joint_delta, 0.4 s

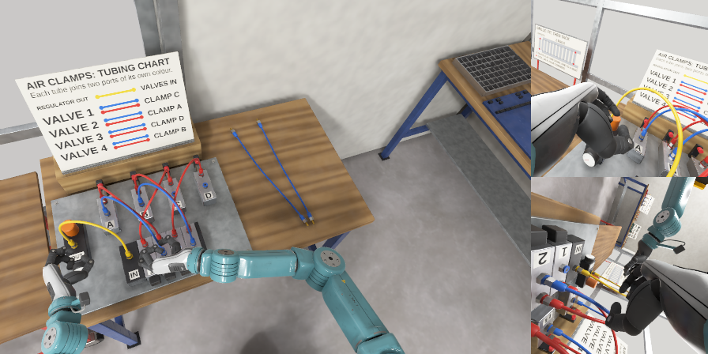R joints 78 16 -66 91 -151 37 143, 663 63 180, 93 11 -35, -9 99 7, 11, tips 17 28 106, 17 66 108, 7 43 74. L joints 81 50 -71 89 26 -31 121, 731 229 182, 58 -69 -44, -80 -58 -14, 11, tips 17 -28 106, 17 -65 108, 6 -43 74. Torso joints 236. Base. Camera 292 77 1125, 36 -36 -86, -53 -84 12

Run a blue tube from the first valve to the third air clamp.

R518645504591608474461500t501500500i500500499m500500500 L593546410620653550356501t500500500i500500500m500500500 T501
